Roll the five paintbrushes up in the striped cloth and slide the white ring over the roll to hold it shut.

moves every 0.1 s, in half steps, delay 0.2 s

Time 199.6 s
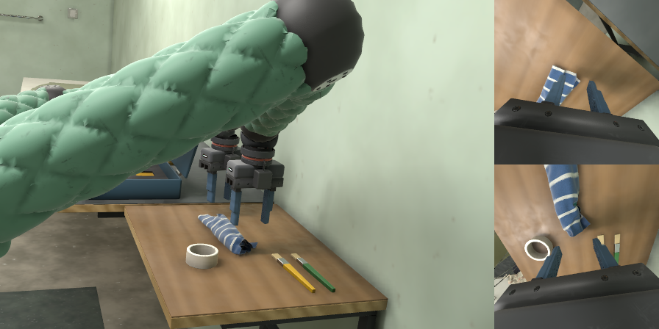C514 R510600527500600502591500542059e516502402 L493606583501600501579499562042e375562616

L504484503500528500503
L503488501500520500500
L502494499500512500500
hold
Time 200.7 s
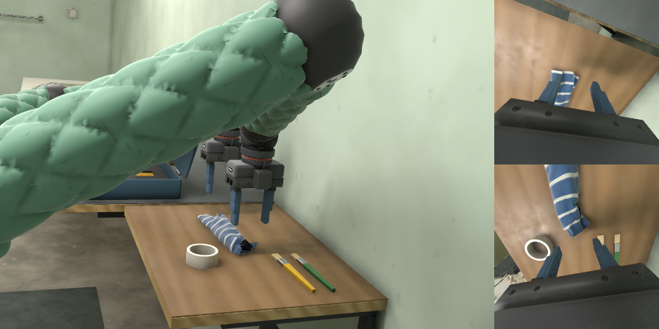C514 R510600527500600502591500542059e516502402 L493602584501600500591499541055e376561616

R513520516500500500508 L498514492503500494500
R520526523500500500497 L499516489504500491495
R522530527 L498520488505500488500
R522532527 L499524489505500488495
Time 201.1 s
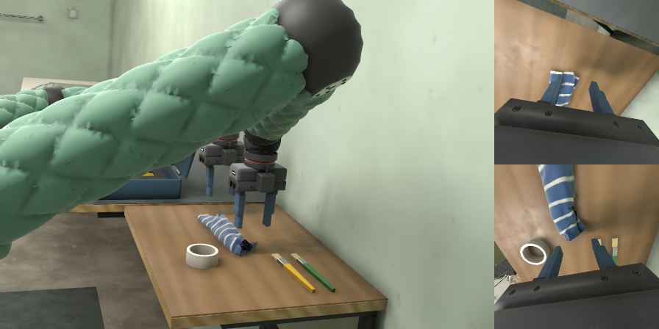C514 R512603530499600502591500542055e517504405 L493604584504600502591495540044e374562616

R519530522 L499524489504500491500
R513530516501500497497 L500522491503500494495e472514504
R506528506 L499522494503500496500e472512504
R500524500500500500497 L498522497
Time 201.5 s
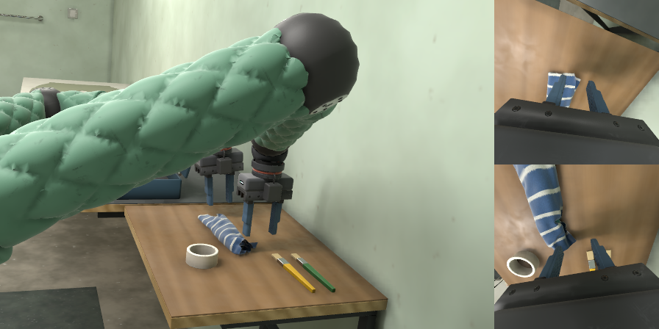C514 R516608535499600501591500542052e518509411 L493608582511599505591487540040e371564617

R499522494 L498520497
R499520494500500500497 L500518496
R497518495 L498516497
R496516497500500500497 L498514497500500500503
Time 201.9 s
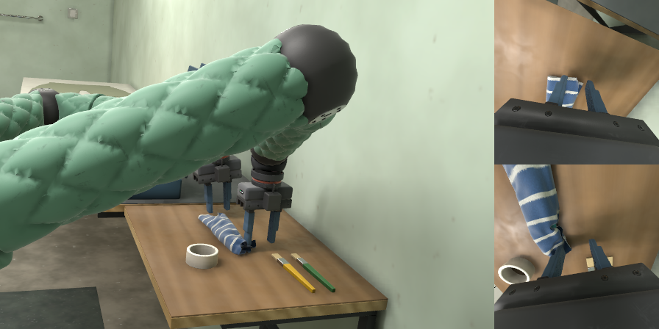C514 R517614536499600501591500542046e518512413 L493613582513599506591485540035e370565617

R496510497 L498508497
R498506497502500499497 L500504496500500500496
L501502497
R501502497500500500497
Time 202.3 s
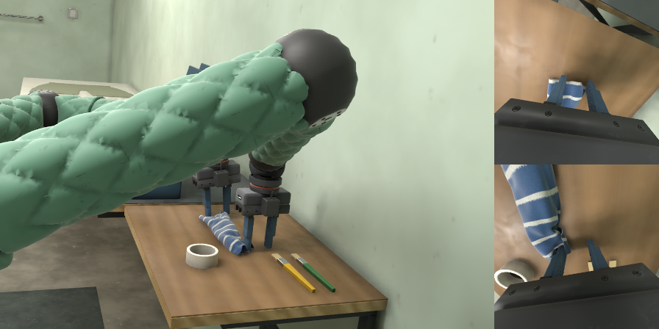C514 R516617536499600501591500542040e518514414 L492616582513599506591486540038e369566617

hold
R499502498500500500497
hold
R500500496
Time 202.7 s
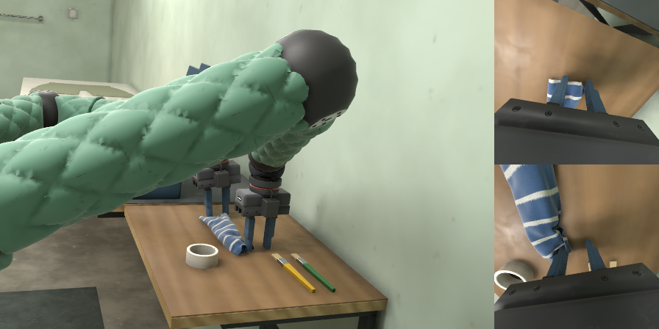C514 R516617536499600501591500542031e519514414 L492616582513599506591486540032e369566617

hold
hold
R501500497
R501500497500500500503
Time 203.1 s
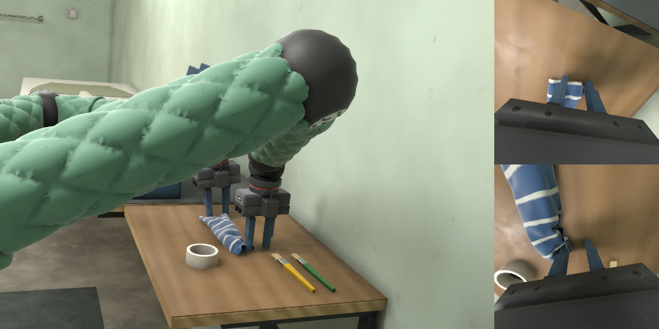C514 R516617536500600501591500542031e519514414 L492616582513599506591486540032e369566617

R501500497500500500503
R501500497500500500497
L498500497500500500503
R498502497 L497500495
R498502497502500499496
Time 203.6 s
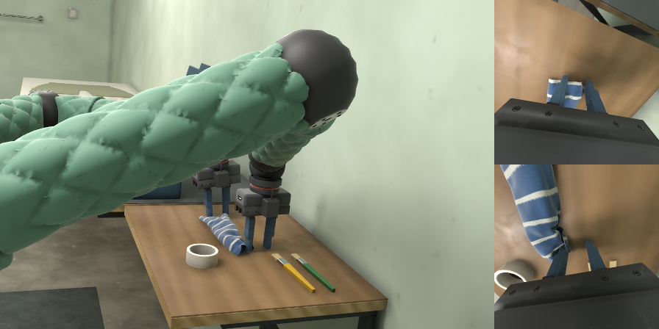C514 R516617536499600501591500542034e519514414 L492616582513599506591486540032e369566617

L500500496500500500496
R500500496
hold
R500502496500500500496 L498500497500500500496
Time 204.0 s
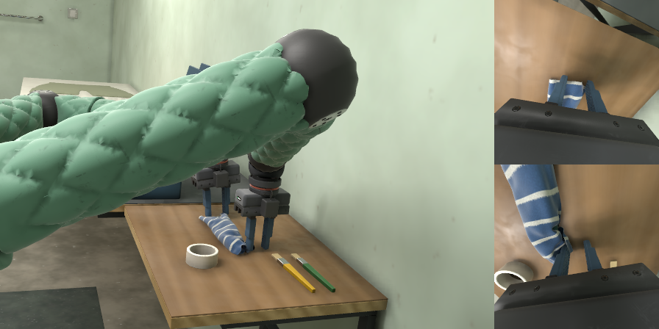C514 R516617536500600502591500542028e519514414 L492616582513599506591486540035e369566617

R498500497 L497500495
R495500496500500500496 L497500495500500500496
L495500496
R497500495500500500496 L494500494500500500496
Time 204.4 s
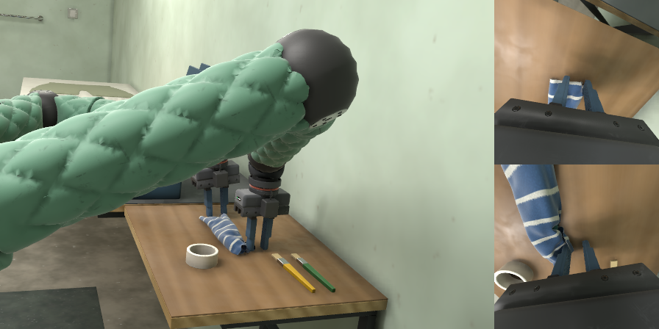C514 R516617536500600502591500542024e519514414 L492616582513599506591486540027e369566617

R497500495 L496500493
R495500496500500500496 L497500495500500500496
R495500496 L495500496
R495500496500500500497 L494500494500500500496
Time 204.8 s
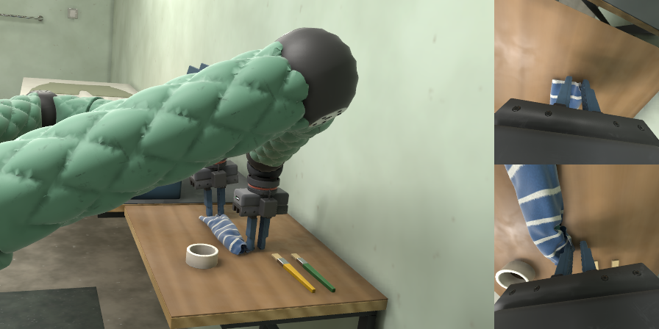C514 R515617535500600502591500542016e518513413 L491616581513599506591486540019e368566618

R497502495 L496500493
R497502495 L496502493500500500497
R497500495 L494502494
R497500495500500500497 L494502494500500500497
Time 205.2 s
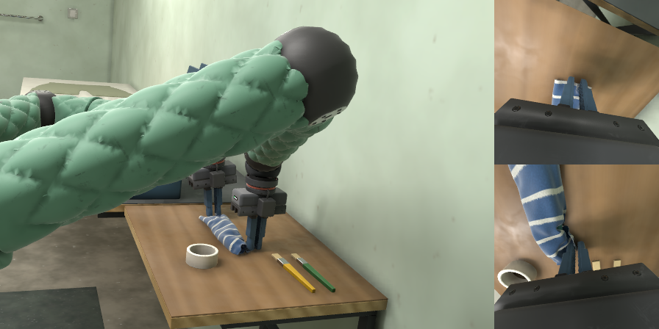C514 R514617535499600501591500542007e518513413 L490616581513599506591485540011e367566618

R498500497 L495500496
R498502497
R498502497
R500502496500500500497
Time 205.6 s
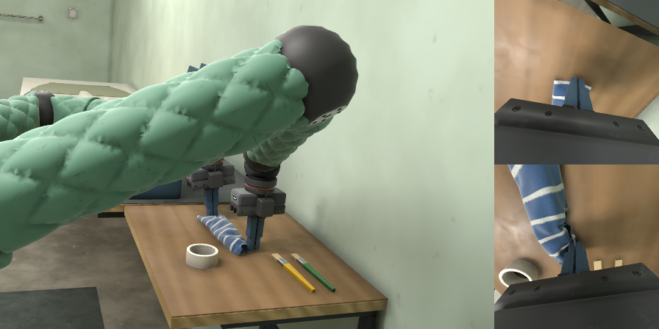C514 R513617535499600501591500542002e518513413 L489617580513599506591485540002e367566618

hold
hold
R499502498500500500506
hold
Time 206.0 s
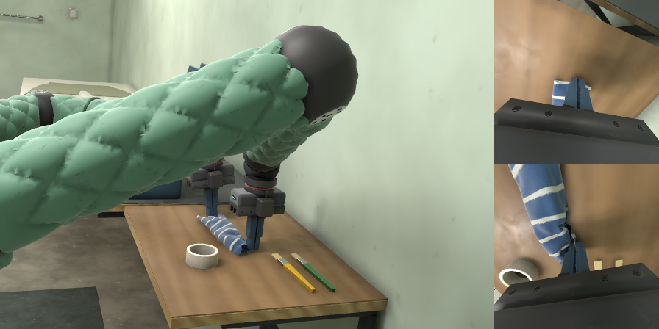C514 R513617535499600501591500542001e518513413 L489617580513599506591485540002e366567618

hold
hold
R500500496
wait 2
R501502497
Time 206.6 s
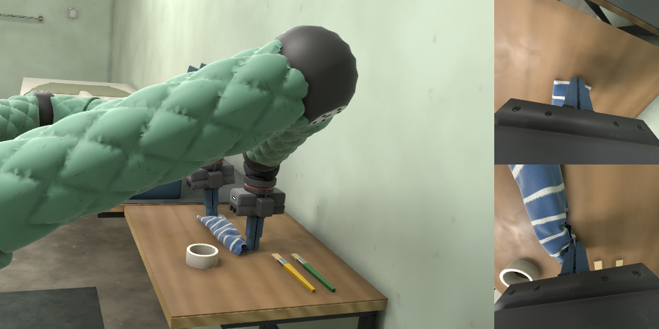C514 R513617535499600501591500542002e518513413 L489617580513599506591485540002e366567618

hold
R501500497
R500496496 L500496496
R500492496 L500490496
R500486496 L501486497
R498484497 L501484497
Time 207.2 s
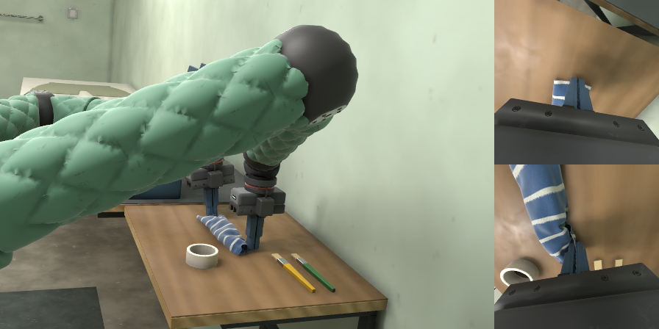C514 R513616535499600501591500542002e518513413 L489616580513599506591485540002e366566618

R496482497 L500482496
R495482496 L499480494
R494482494 L497480495
R492484493 L495482496
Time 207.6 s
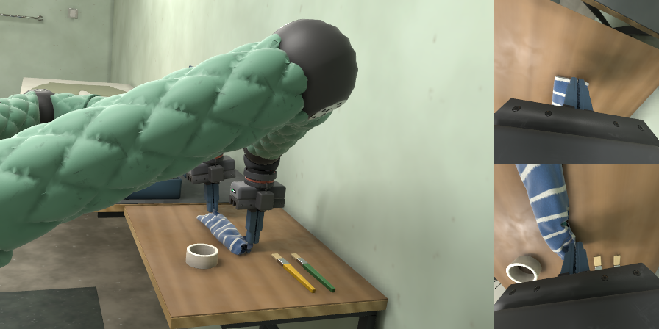C514 R513613535499600501591500542002e518511412 L489612580513599506591485540002e367566618

R492484493 L494484494
R492484493 L494484494
R489484492 L494482494
R489484492 L494482494
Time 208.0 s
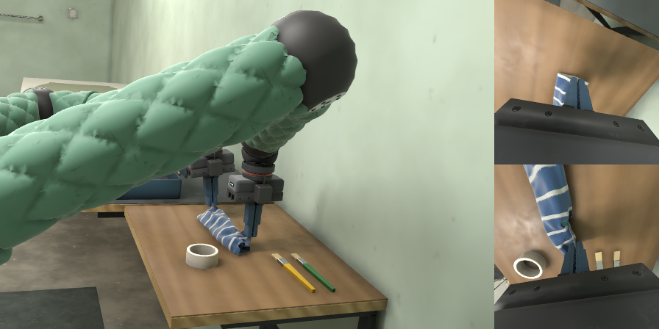C514 R511609534499600501591500542002e517509411 L488609580513599506591485540002e366564618

R492484493 L495484496
R494486494 L497488495
R496492493 L498492497
R497496495 L498494497
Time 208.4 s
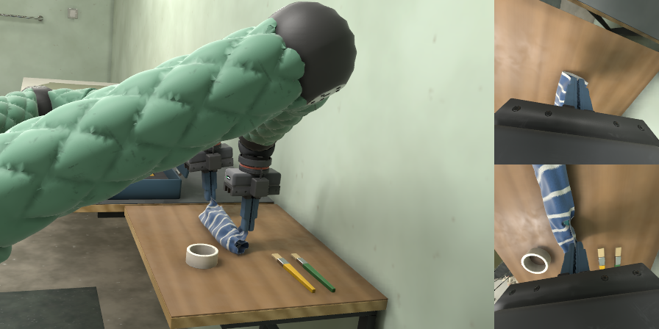C514 R509605533499600501591500542002e516506409 L487605579513599506591485540002e366564618

hold
hold
hold
R498498497 L498498497
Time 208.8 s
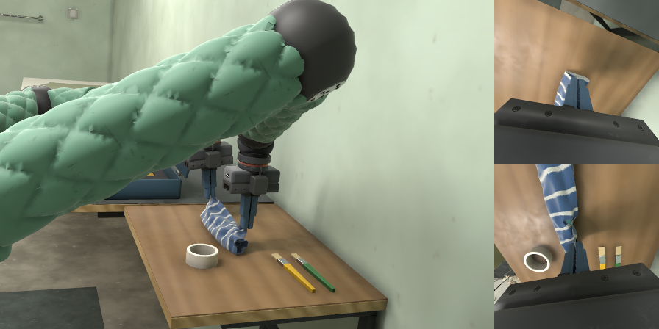C514 R508605533499600501591500542002e516506409 L487604579513599506591485540002e366563618

R496494493 L497496495
R492490491500498500500 L493490495
R490488490500496500500 L490486494
R489486488500496500500 L487484493
R488484486500496500500 L487484493e467500502
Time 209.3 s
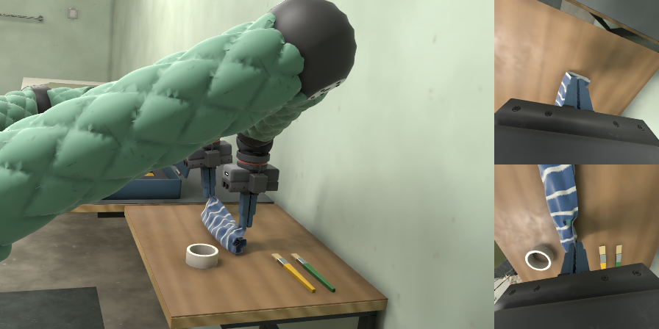C514 R508604532499600501591500542002e516505408 L486604579513599506591485540002e365563618

R488482486500496500500 L487484493
R487482489500496500500 L489484492
R487484489500496500500 L489486492
R487488489500496500500 L489488492
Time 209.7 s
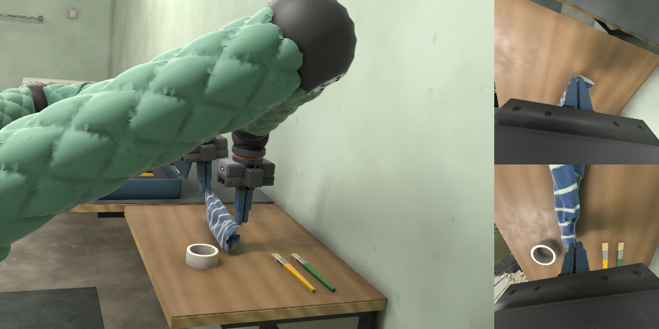C514 R505600530499600501589500546002e515503406 L483600578514599506590485540002e363561618

R491490491 L492490493
R496492493 L495492496
R499498494 L498496497
hold
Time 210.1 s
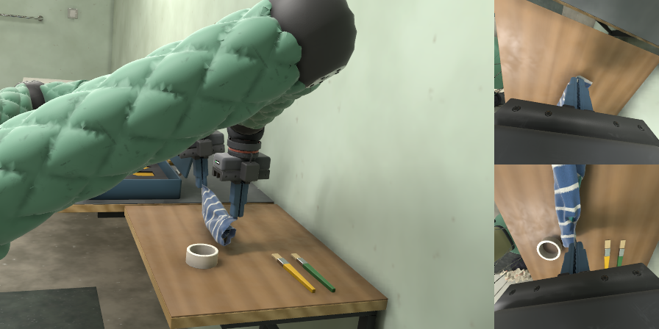C514 R502597529499600501588500548002e514501404 L481597578513599506591485540002e361560618

hold
hold
hold
L496502493
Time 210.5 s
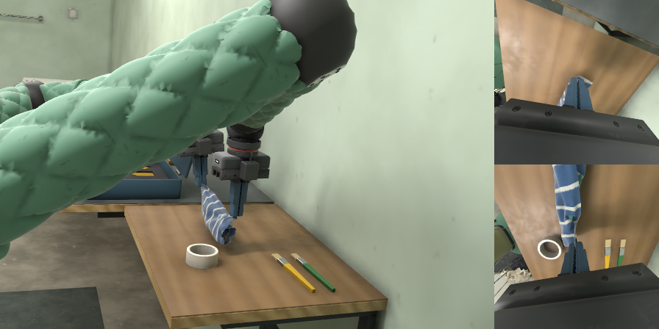C514 R502596528499600501588500548002e514501404 L481597578513599506591485540002e361560618

R501504497 L492506491
R501510497 L489510488
R501514497 L487512484
R501516497 L483514482
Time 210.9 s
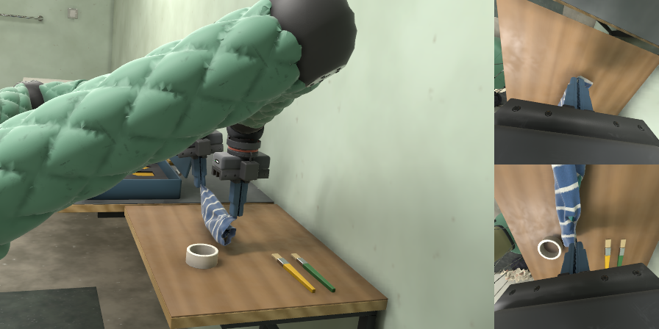C514 R502596528499600501588500548002e514501404 L480597577513599506591485540002e361561618

R501516497 L483516482
R502516499 L482516480
R503516498 L481516478
R503516498 L481516478
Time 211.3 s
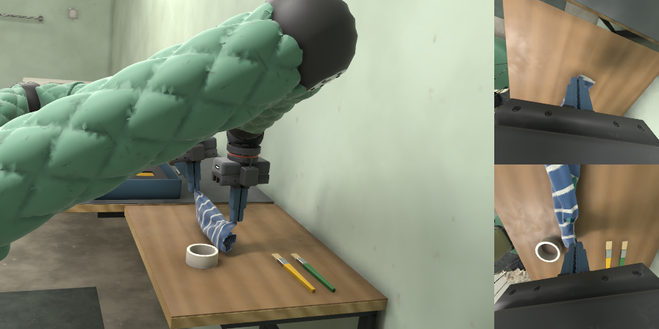C514 R503600528499600501588500548002e515502405 L476600574513599506591485540002e358562618

R502514499 L482518480
R502514499 L483518482
R501514497 L484518484
R501514497 L485520485
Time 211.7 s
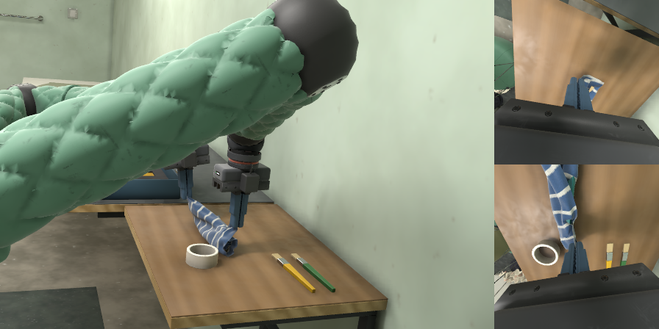C514 R503603529499600501588500548002e516504406 L472604571513599506591485540002e356563618

R503514496 L485524485
R503514496 L487526484
R501514497 L488524486e465510499
R501514497e494514554 L489522485
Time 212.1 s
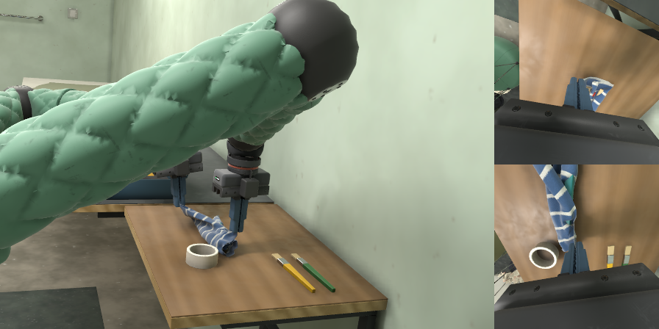C514 R503606529499600501588500548002e516505406 L469608568513599506591485540002e353565618

R501512497e495512553 L489520485e468514500
R502506499 L491514489
R501510497 L493514492
L499504494
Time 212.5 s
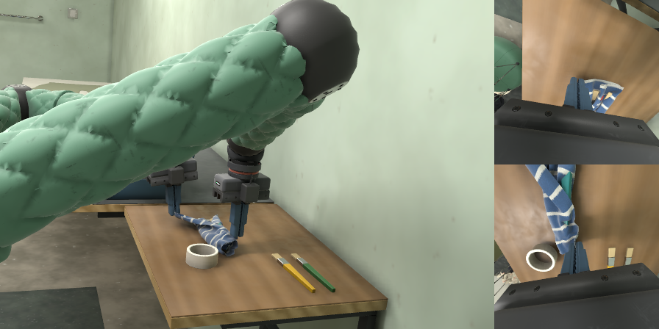C514 R504608529499600501588500548002e517505407 L467613566513599506591485540002e352565618

hold
hold
hold
hold
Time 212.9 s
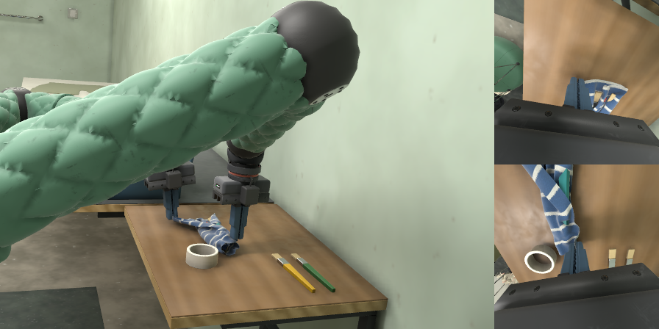C514 R504609529499600501588500548002e517506408 L466615565513599506591485540002e351566618

L500502496
L500506496
L500508496
L501506497
hold
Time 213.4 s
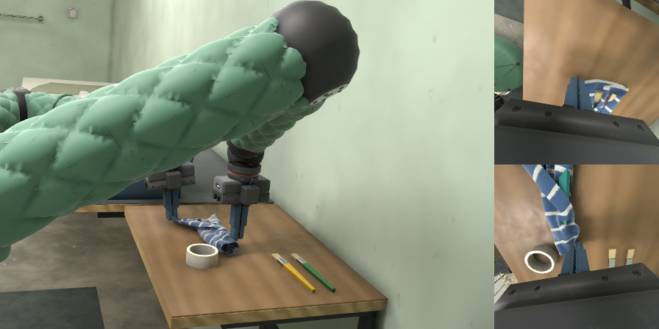C514 R504609529499600501588500548002e517506408 L466615565513599506591485540002e351566618

hold
hold
L500500496500500500518
hold
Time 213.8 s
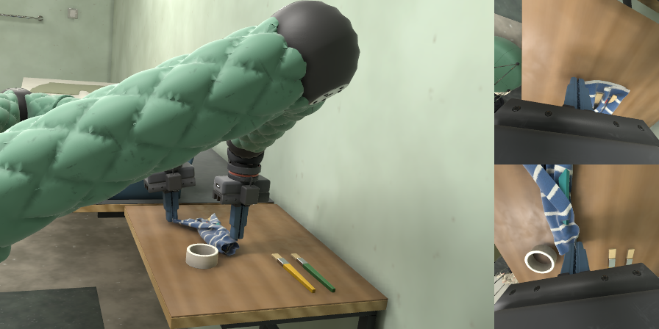C514 R504609529499600501588500548002e517506408 L466616565513599506591485540002e351567618

hold
hold
hold
hold
